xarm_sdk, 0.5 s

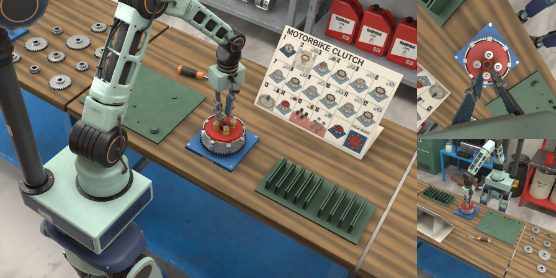R 488 -83 1001, 0 0 -100, -91 42 0, 24. Base. Camera -550 -662 2113, 59 36 -72, 56 -83 5
arm.set_servo_cartesian([487.7, -82.5, 1001.1, 179.9, -0.3, -114.6])
arm.set_gripper_position(150)
base.move(0.0, 0.0, 0.0)

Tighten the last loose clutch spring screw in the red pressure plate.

arm.set_servo_cartesian([488.1, -82.9, 1001.1, 179.9, 0.2, -50.7])
